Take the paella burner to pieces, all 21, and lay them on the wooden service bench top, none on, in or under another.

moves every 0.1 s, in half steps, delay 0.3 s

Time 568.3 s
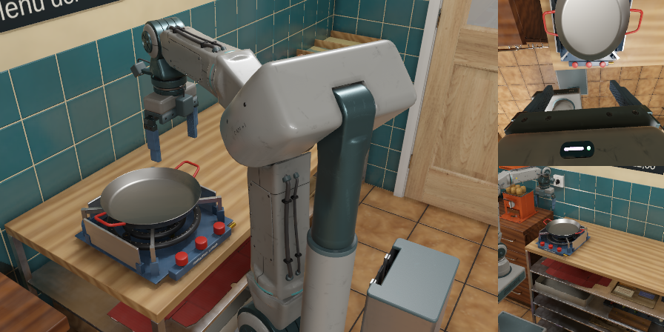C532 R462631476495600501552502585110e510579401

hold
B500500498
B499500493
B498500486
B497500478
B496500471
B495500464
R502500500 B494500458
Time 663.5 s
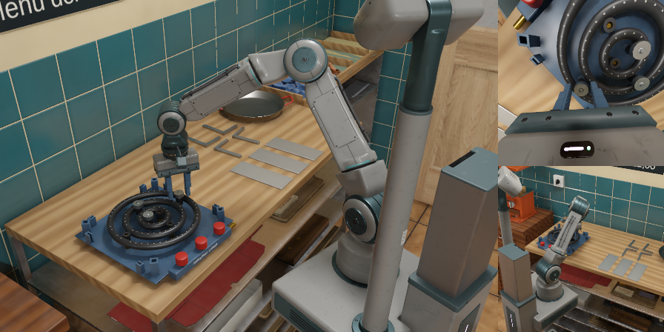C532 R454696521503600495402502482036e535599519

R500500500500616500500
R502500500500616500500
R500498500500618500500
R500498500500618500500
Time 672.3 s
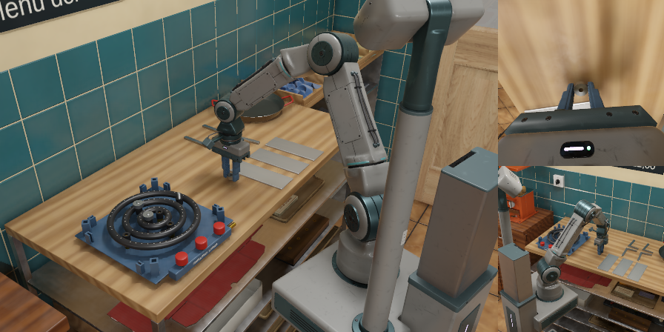C532 R488710563498600495422502562026e551598528

hold
hold
hold
hold
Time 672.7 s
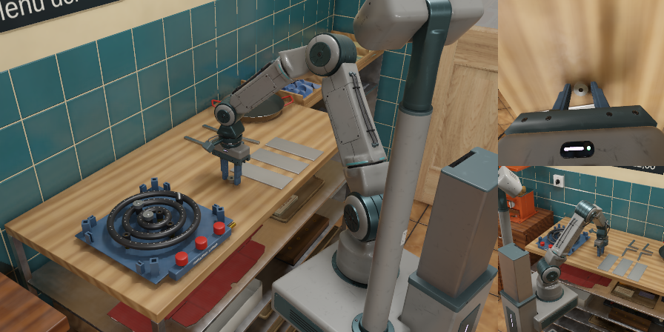C532 R488711563498600495422502562038e550599529

R498468498500502500500
R494436495500510500500
R479422484500538500500
R464424472500568500500
R455442464500592500500
R456460462500604500500
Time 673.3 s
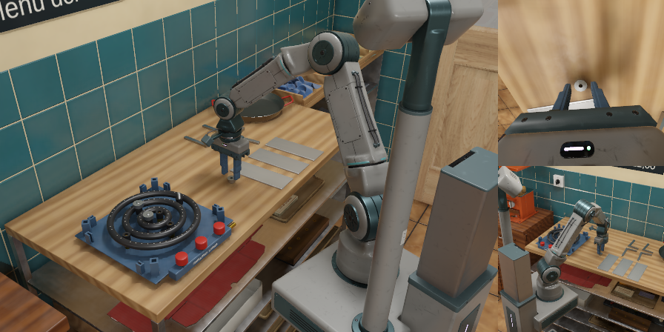C532 R487702562498600495426502568038e552595523

R456474462500608500500
R456480460500610500500
R456486458500612500500
R454488459498612500500
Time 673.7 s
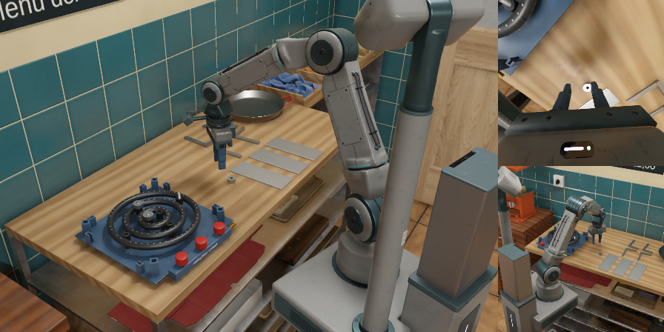C532 R478691557495600497478502597038e547592516

R452490459498610500500
R452494461500610500500
R454496459500610500500
R456498460500610500500
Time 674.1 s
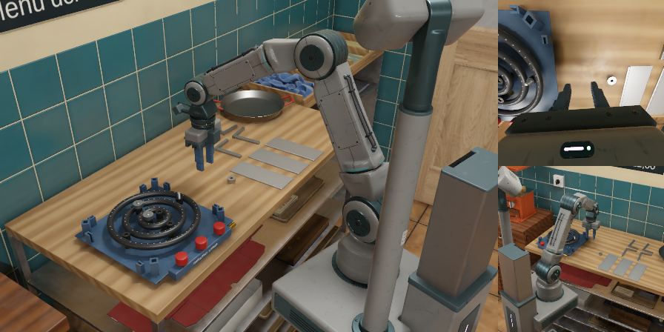C532 R469687548495600501558502582038e540592509

R456498460500610500500
R456500460500610500500
R454500459500610500500
R454502457500612500500e468512477
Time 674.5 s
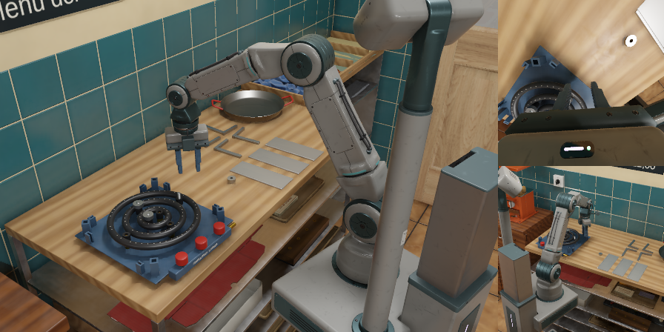C532 R460686540498600505599502512038e533593503

R454504457500612500500
R454504459500610500500
R446504453502610500500
R439506444502604500500
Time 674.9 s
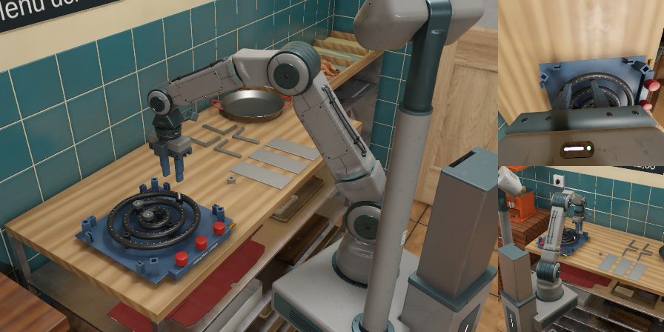C532 R450686528503600504568501427038e523596496

R435508441500580502500
R441508448500550502500e456532460
R465504468500524500500e471522467
R487500487
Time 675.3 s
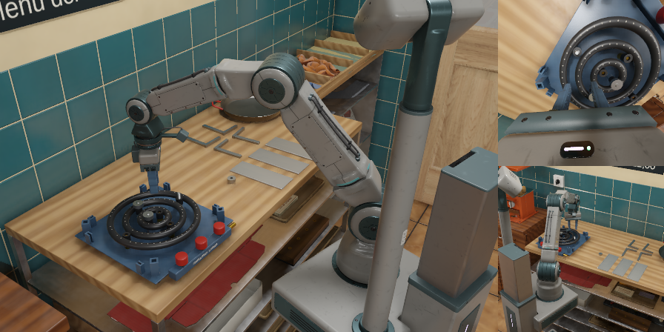C532 R437688516505600502496502400038e513602488

hold
hold
hold
hold
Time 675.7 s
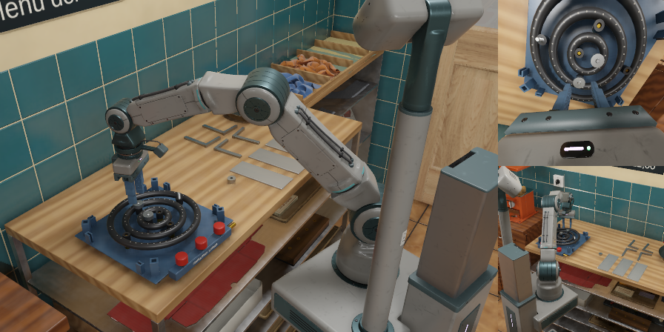C532 R430688510506600501480502402038e509605484

R502500502
hold
hold
hold
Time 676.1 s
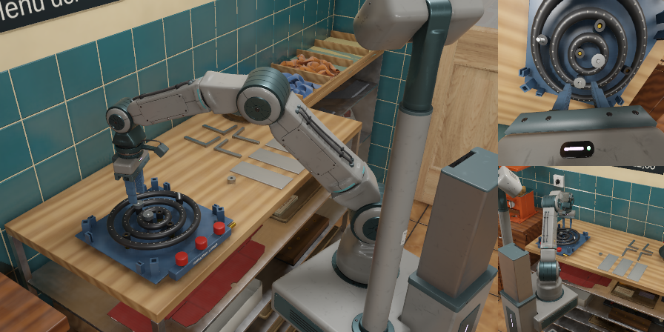C532 R430688510505600501480502402038e509605484

R500518500500500500505e495506491
R500536502e487512485
R500538502500500500497e484514482
R500528504e486512483
R500516502
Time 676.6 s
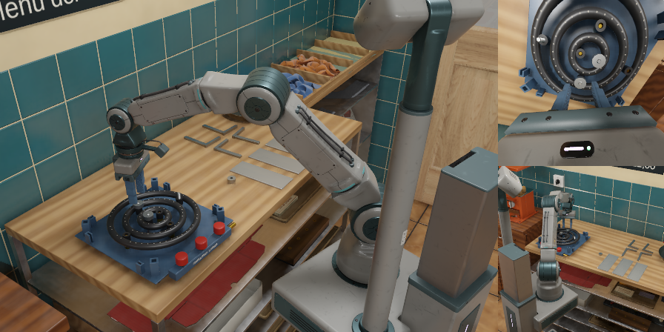C532 R431691510505600500480502402043e508606482

R500506500
hold
R502500500500500500481
R500500500
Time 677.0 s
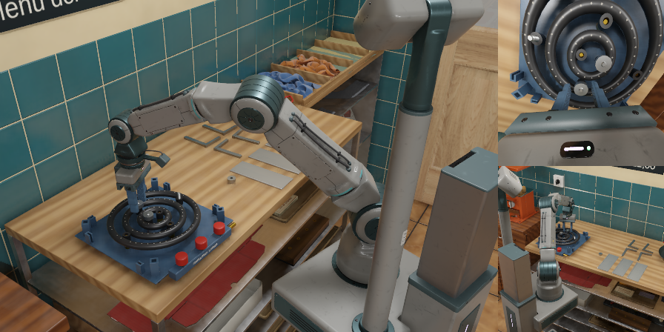C532 R430696511505600500480502402040e506608480

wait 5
R498500500
hold
hold
R498500500500456500500
R498500500500412500500
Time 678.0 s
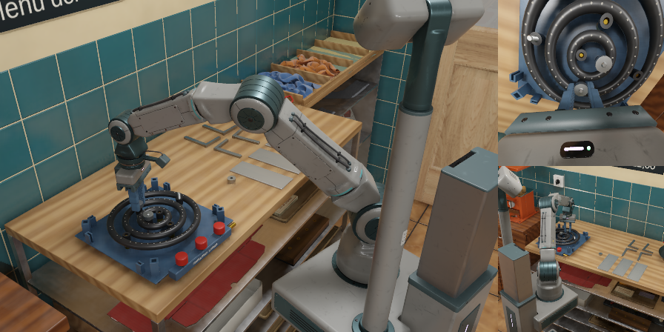C532 R430696511505600501480502402024e506608480

R498500500500390502500
R498500498500384502500
R498500498500382500500
R498500498500382500500
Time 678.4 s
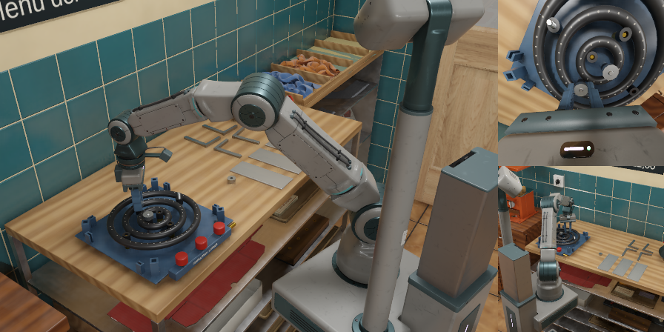C532 R431696512504600503532502405024e507607484

R498500498498382500500
R498500498498382500500
R498500498498382500500
R500500500500382500500
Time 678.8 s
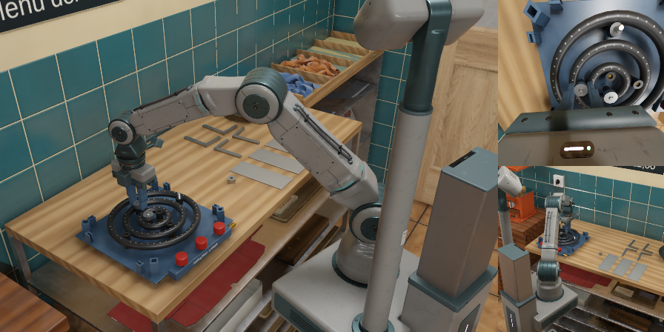C532 R431696513500600506594502466024e509606490

R500502500500382500500
R500502500500382500500
R500502498500382500500
R500502500500382500500
